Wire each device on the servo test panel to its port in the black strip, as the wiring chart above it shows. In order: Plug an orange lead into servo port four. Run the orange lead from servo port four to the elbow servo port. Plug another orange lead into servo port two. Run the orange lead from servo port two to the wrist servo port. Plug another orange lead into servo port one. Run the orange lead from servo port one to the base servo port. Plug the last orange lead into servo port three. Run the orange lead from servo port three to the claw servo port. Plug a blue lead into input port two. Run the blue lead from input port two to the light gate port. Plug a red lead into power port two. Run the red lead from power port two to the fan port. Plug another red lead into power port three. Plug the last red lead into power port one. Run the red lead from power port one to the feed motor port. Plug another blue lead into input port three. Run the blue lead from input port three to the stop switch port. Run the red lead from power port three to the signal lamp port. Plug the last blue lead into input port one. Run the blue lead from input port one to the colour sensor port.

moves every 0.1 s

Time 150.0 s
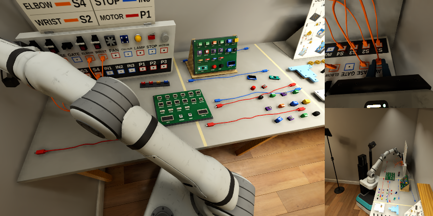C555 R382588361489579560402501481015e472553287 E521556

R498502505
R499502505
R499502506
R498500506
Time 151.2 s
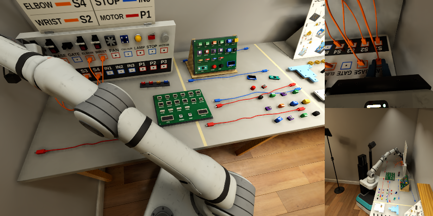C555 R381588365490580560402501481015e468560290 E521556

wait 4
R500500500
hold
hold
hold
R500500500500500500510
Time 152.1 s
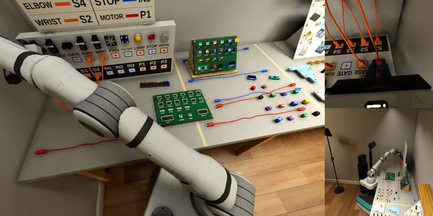C555 R381588365489579560402501481015e469558290 E521556

hold
hold
hold
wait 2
R502490492
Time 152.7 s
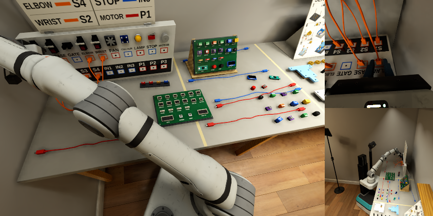C555 R381588365489579560402501481025e469558290 E521556

R506482483
R517482472499500500500
R529491466498501500500
R539500461497501500500
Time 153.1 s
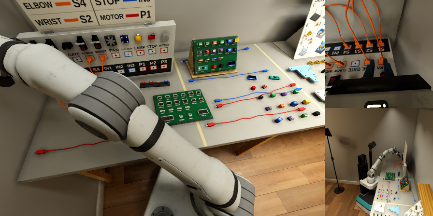C555 R385583357490580560402501481025e478544283 E521556

R543506459497501500500
R544511461496501499500
R545513462496501499500
R545514463496502499500
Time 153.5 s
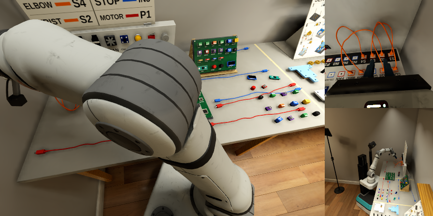C555 R405586339490582556402500483025e497526272 E521556

R545515463496502500500
R545516463496502500500
R545517463496501499500
R545517464496501499500
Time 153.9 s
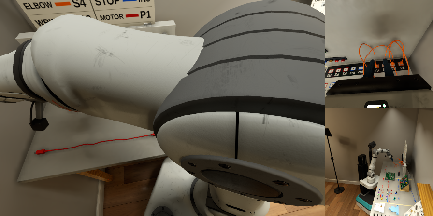C555 R424593324491584553401499485025e513517264 E521556

R545517465496502499500
R547517466496502499500
R548517468497502500500
R550515471497503500500
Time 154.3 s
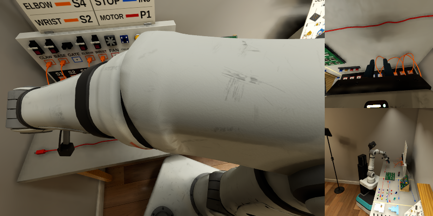C555 R443600310492587549401499487025e530513257 E521556

R552514474497504500500
R553512478497505499500
R555511481497506499500
R557508488497507500500
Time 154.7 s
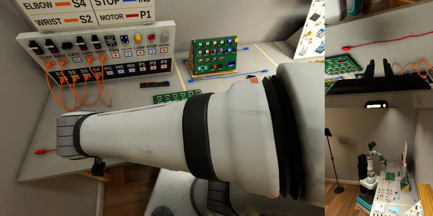C555 R465605301496588547400499493025e548511252 E521556

R559506494498508500500
R560502502499508499500
R559499509499509499500
R557495517499511499500
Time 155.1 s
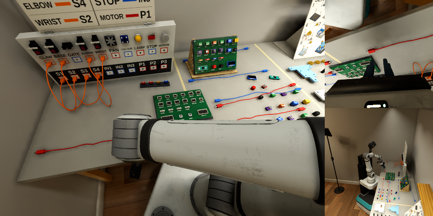C555 R489607301500589545400498504025e567514244 E521556

R554492524500512499500
R551488531501512499500
R548486536502512499500
R545484540502512498500
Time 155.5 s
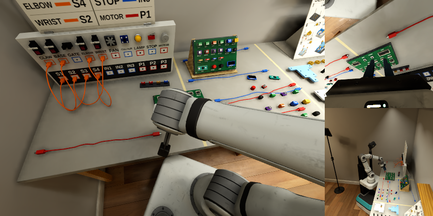C555 R510603312508589545402498521025e572518230 E521556

R542483543503512498500
R541482545503512498500
R540483545503512498500
R541484545503512498500
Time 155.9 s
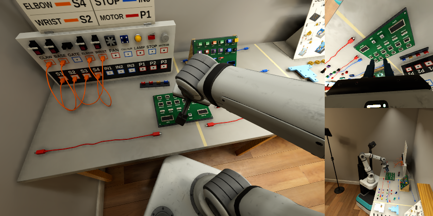C555 R526597329516588545407499536025e561516226 E521556

R542485544503512498500
R543486544503512498500
R544487543503512497500
R546489542503512497500
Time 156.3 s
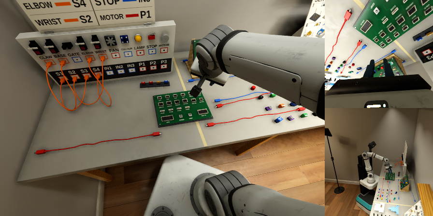C555 R543591346526586544414499551025e550513234 E521556

R547490541503512497500
R548492540502512497500
R549494539502512497500
R551496537503512497500
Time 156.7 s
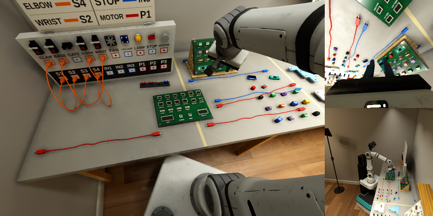C555 R562589362535584541424500565025e546512249 E521556

R552498535503512497500
R553501533503512497500
R554503531503512496500
R556505529503511496500
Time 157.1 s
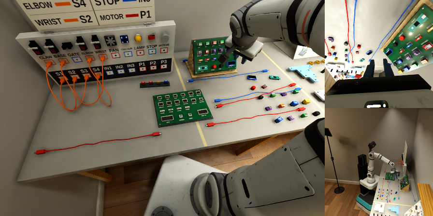C555 R583589374545581538436500577025e547512265 E521556

R556507527503511496500
R557509526502511496500
R556511525502511496500
R556513524502510496500
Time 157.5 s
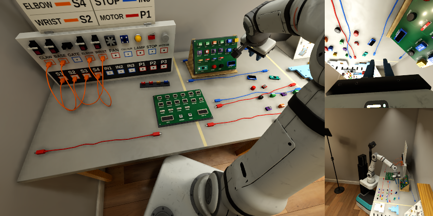C555 R605593385554578532448500586025e553516281 E521556

R556514523502510496500
R556517523502510496500
R554520523502510496500
R542522518502508497500
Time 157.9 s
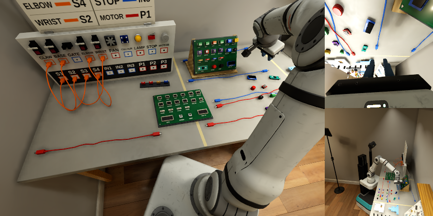C555 R627600394561575526461500592025e561523297 E521556

R527520512501505498500
R514513505
R506505503500501499500
hold
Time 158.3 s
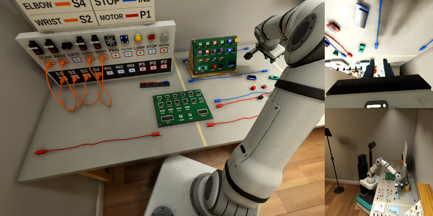C555 R634606397563574524465500594025e565527303 E521556

hold
hold
R508515500500502499500
R514530500501504499500
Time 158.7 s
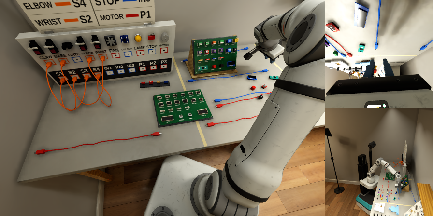C555 R635607397564573523466500594025e566528304 E521556

R514541500500504500500
R508537500
R503527500
R501516500
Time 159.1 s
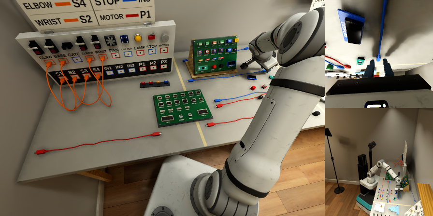C555 R639622397565573520470500595025e570533310 E521556

R499506499
R499502500
hold
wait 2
R499502500500500500475
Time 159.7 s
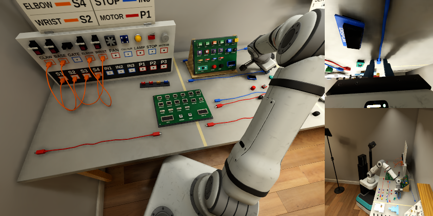C555 R639623397565573521470500595025e570534311 E521556

hold
hold
hold
hold
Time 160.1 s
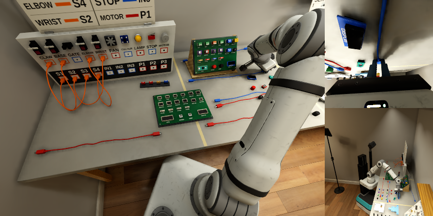C555 R639623397566573521470500595012e570534311 E521556

hold
hold
hold
R498489501500500501500
R496476501
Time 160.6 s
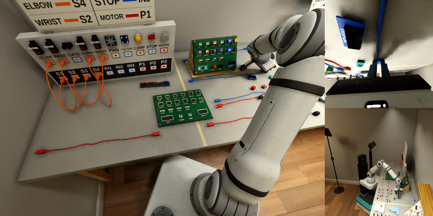C555 R639623397566573520470500595011e570533310 E521556

R491459499500501502500
R487450498500501503500
R483446498499501503500
R481446498499501503500
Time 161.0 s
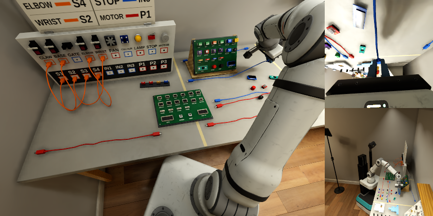C555 R634603397563575520471499596011e565528304 E521556

R478448498499502504500
R476449497499502504500
R475450495499501503500
R473451493499501502500
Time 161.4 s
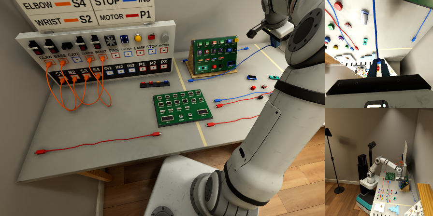C555 R625583395560578518472499596011e560524298 E521556

R470453491
R468455490499500502500
R467456488
R466457486
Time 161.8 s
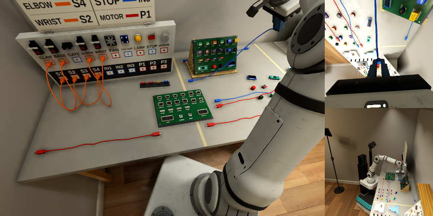C555 R612563391558580517473500596011e555520291 E521556

R464460485500500500500
R463460485
R464460484500499499500
R464460484
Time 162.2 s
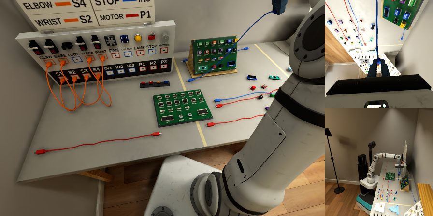C555 R597547385559579517472500596011e550517284 E521556

R464460484
R466460485500500500500
R470463487
R476469489
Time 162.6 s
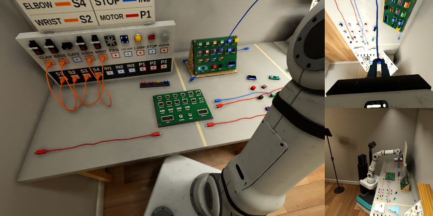C555 R583531379559579518471500596011e546516281 E521556

R486482494500500500500
hold
hold
hold
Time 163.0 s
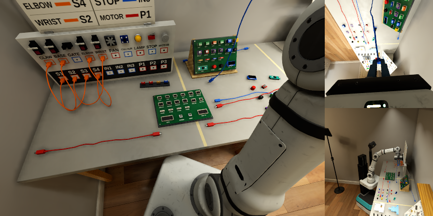C555 R579526377559579518471500596011e545516281 E521556

hold
hold
hold
R489485497500497499500
